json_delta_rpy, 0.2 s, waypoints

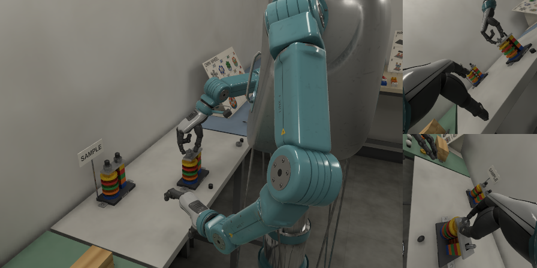R 351 -22 134, 0 0 -100, 77 64 0, 15, tips 16 27 124, 15 68 126, 6 44 70. L 274 250 82, 55 -33 -77, -66 40 -64, 96, tips 15 12 123, 21 -106 124, 4 -106 125. Base. Camera -36 970 710, 30 -85 -44, -94 -33 0

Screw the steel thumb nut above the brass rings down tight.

{"right": {"position": {"x": 0.0, "y": -0.1, "z": -0.9}, "grip": 0.19, "thumb": {"thumb_x": -7.0, "thumb_y": -2.0, "thumb_z": 0.0}, "index": {"index_x": 7.0, "index_y": 2.0, "index_z": 0.0}, "middle": {"middle_x": 0.0, "middle_y": 0.0, "middle_z": -0.8}}, "base": {"forward": -0.1, "left": 0.1, "turn_left": 0.0}}
